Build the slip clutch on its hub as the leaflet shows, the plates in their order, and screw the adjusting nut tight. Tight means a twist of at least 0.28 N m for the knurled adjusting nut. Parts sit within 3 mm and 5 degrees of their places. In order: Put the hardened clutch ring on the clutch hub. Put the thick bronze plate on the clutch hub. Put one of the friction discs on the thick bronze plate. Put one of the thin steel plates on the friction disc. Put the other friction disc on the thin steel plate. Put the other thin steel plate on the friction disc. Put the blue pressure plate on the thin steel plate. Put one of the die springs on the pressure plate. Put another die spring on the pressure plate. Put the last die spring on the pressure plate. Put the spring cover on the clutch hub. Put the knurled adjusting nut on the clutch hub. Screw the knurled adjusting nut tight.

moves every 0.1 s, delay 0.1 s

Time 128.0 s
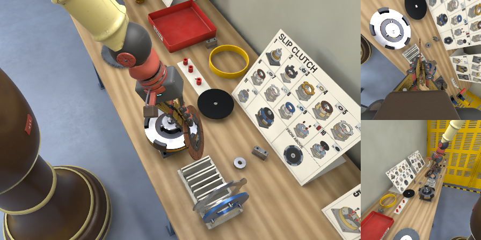C558 R501670355544590495590456492003e409523362

R488509505500499487500
R487512505499499487500e499516503
R489510505499500486500
R486514506499499486500
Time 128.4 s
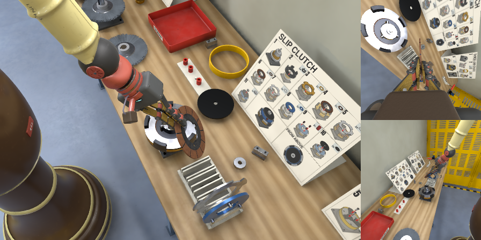C558 R496675357561579495579439494003e407528363

R488510507499499485500
R486507507500499486500
R486502507500499486500e507521502
R487497507500498486500
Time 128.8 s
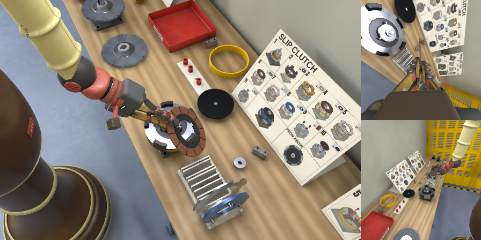C558 R492680360575566495566425495003e411534364

R486495507499498485500
R488493507499498485500
R489497508500498486500e510526504
R491498509501496487500
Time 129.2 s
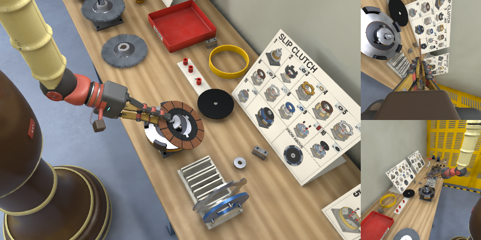C558 R486678364589546497546411498003e414544366

R490502509501493488500
R492504509502490488500
R491510509502489490500
R492514509502490490500
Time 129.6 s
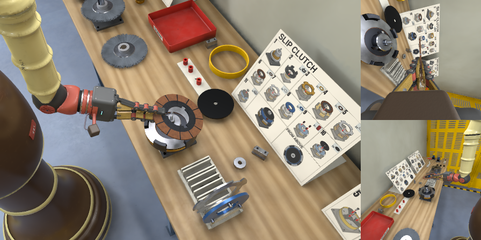C558 R482680369595530508530405500003e420557361

R493517509502490490500
R493520510501489490500
R493521509501489490500
R493523509502489490500
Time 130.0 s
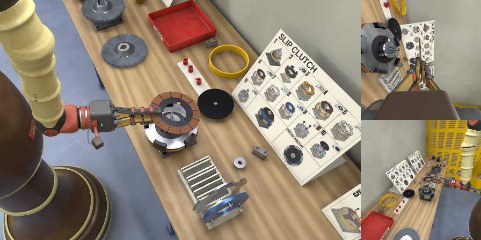C558 R480688373596516523516401502003e426576353

R493526509503489491500
R494531509503489493500
R494535508502489494500
R496534506500493497500
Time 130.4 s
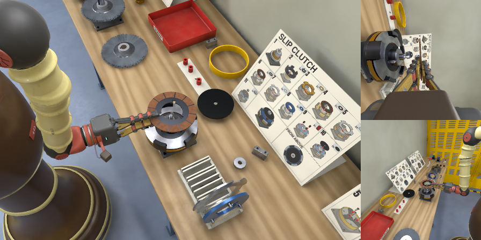C558 R478699377593504537505400500003e429593346

R498529503499497501500
R499521502
R498514500499500502500
R498507500
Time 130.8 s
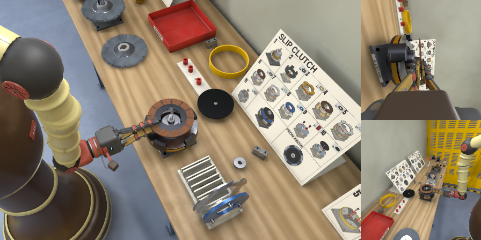C558 R477712378590503544504400500003e430608343

hold
hold
hold
R500498500
R500499499
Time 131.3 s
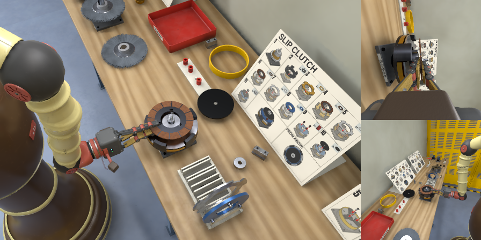C558 R477714378590505543505400501003e430608343

R500500499500501498500
R500500499
R500501500
R500501499
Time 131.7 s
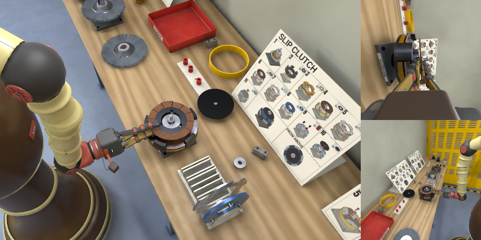C558 R477714378590504543504400501003e430609343

R499501499
R499501499
R499502500
R499502500
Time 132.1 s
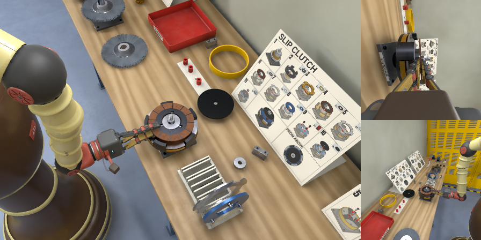C558 R478716378590504543504400501003e430610343

R499502500
R499501499
R500501499
R500501500500501500500
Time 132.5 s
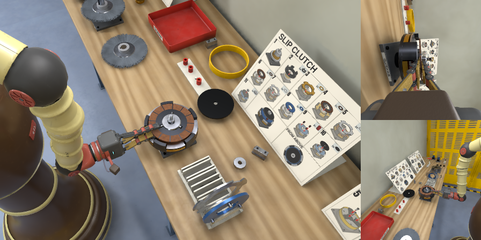C558 R478717378590504543504400501003e430612343

R499498500500500500500
hold
hold
R499498500500501499500
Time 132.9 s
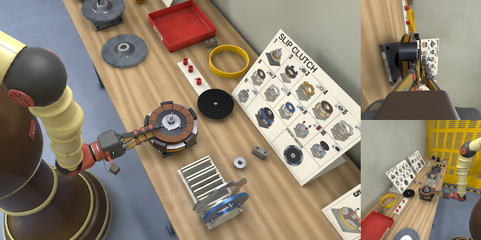C558 R478717378590505543505400501003e430612343

hold
hold
R500498500500500500500
R500498500499500501500
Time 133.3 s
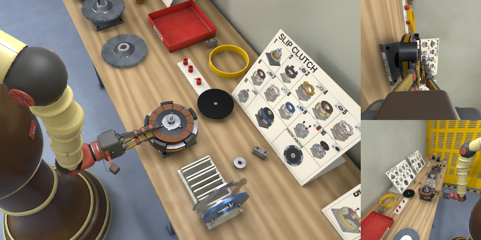C558 R478717378590504543504400501003e430612343

R500498500499501501500
R500498500499501501500
hold
R500497500499500501500
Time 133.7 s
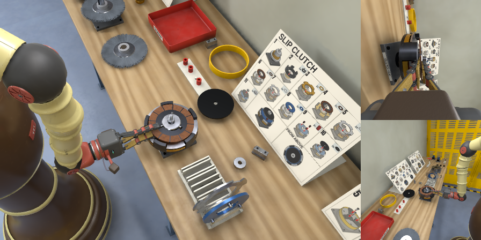C558 R478717378590507542507400503003e431610343

hold
hold
hold
hold
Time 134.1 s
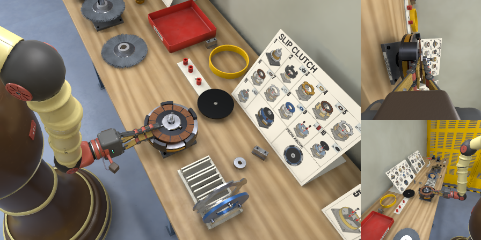C558 R478717378590509542509400504003e430608343

R500498500500500500514
R500498500500500500503
hold
R499498500
hold
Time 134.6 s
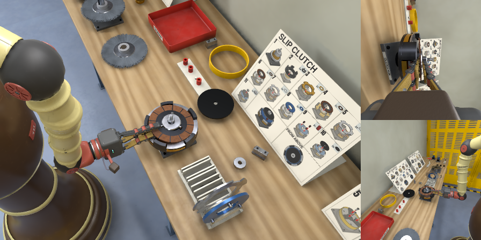C558 R477717378590510542509400504014e430607343

hold
R499499500
R497498499
R495498498
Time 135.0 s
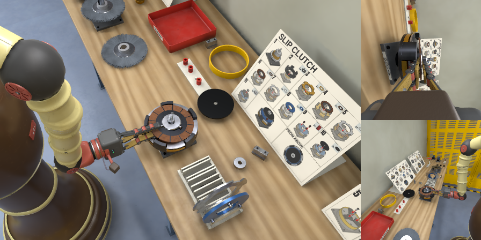C558 R478717378590510542509400504008e430608343

R492498497
R491498496
R491498496
R491499496
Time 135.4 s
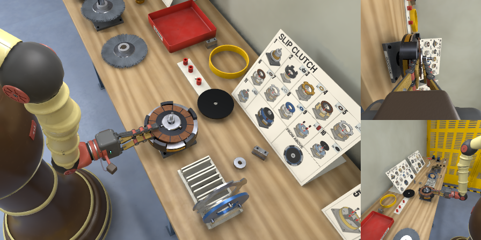C558 R476717377590510542509400504008e430608342

R491498496
R491498496
R492498496
R492498496
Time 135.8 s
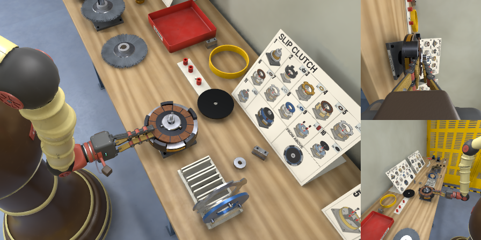C558 R472717375590510542509400504008e428608338

R492498496
R492499496
R492499497
R492499497
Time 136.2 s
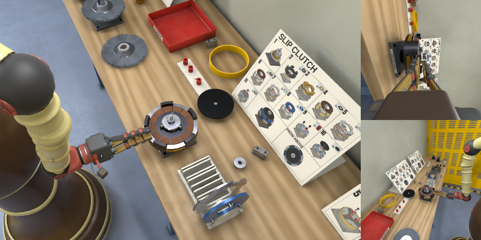C558 R469717373590509542509400504008e426609335

R492499497
R493499497
R493498498
R494498498
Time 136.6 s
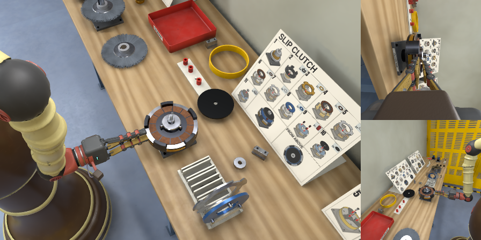C558 R466717372590509542509400504008e425609332

hold
R498499500
hold
hold
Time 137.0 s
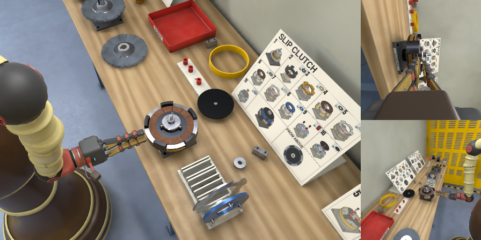C558 R465717371590510542509400504008e424610332

R499490499500502501505
R499482498500505502507
R499473497499508503500
R499469496498509505508
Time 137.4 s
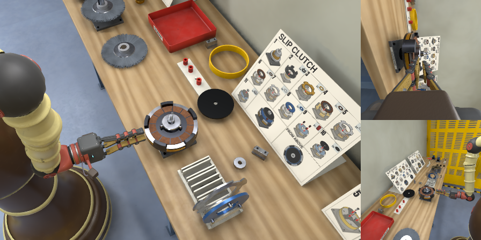C558 R465711370592513536512401504008e425602335

R501467493498511507500
R504468490499512508500
R509469489499512508500
R514472488499512509500
